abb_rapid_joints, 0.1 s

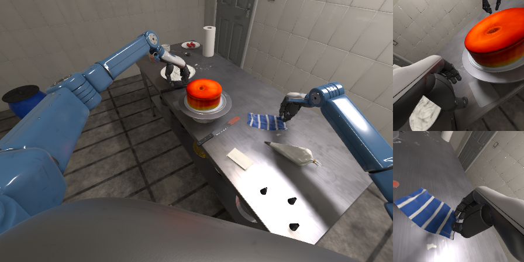R joints 46 40 -39 91 41 -71 24, 868 -307 60, 4 1 -100, 99 12 4, 20, tips 21 46 176, 30 87 178, 6 87 178, -18 88 172, -39 91 155. L joints 75 37 -65 53 95 -67 -44, 948 332 132, 0 0 -100, -61 79 0, 60, tips 21 -26 177, 30 -107 178, 6 -107 178, -18 -108 172, -39 -110 155. Torso joints 382. Camera 137 19 653, 65 16 -75, 23 -97 0
T_ROB_R: MoveAbsJ [45.8,39.8,-38.8,91.1,40.7,-70.5,24.5], vmax, fine, tool0;
T_ROB_R: g_MoveTo 20.3;
T_ROB_R: Set_thumb [21.4,45.6,176.4];
T_ROB_R: Set_index [29.9,87.3,178.0];
T_ROB_R: Set_middle [5.6,87.1,177.7];
T_ROB_R: Set_ring [-17.8,88.1,172.3];
T_ROB_R: Set_little [-39.5,90.6,154.9];
T_ROB_L: MoveAbsJ [75.1,36.9,-64.6,53.5,95.5,-67.1,-43.5], vmax, fine, tool0;
T_ROB_L: g_MoveTo 59.6;
T_ROB_L: Set_thumb [21.3,-26.2,176.5];
T_ROB_L: Set_index [29.9,-106.8,177.7];
T_ROB_L: Set_middle [5.6,-107.4,177.7];
T_ROB_L: Set_ring [-17.9,-107.8,172.3];
T_ROB_L: Set_little [-38.9,-110.2,154.7];
Set_torso [381.8];

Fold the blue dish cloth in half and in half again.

T_ROB_R: MoveAbsJ [45.1,40.0,-39.4,92.0,36.2,-70.9,30.6], vmax, fine, tool0;
T_ROB_R: g_MoveTo 20.4;
T_ROB_R: Set_thumb [21.3,45.3,176.7];
T_ROB_R: Set_index [29.9,87.3,178.2];
T_ROB_R: Set_middle [5.6,87.0,178.0];
T_ROB_R: Set_little [-39.4,90.3,154.9];
T_ROB_L: MoveAbsJ [75.2,36.9,-64.6,53.5,95.5,-67.2,-43.4], vmax, fine, tool0;
T_ROB_L: g_MoveTo 59.8;
T_ROB_L: Set_thumb [21.4,-25.9,176.6];
T_ROB_L: Set_index [29.9,-107.0,177.7];
T_ROB_L: Set_middle [5.6,-107.8,177.9];
T_ROB_L: Set_little [-38.8,-110.4,154.7];
Set_torso [380.5];
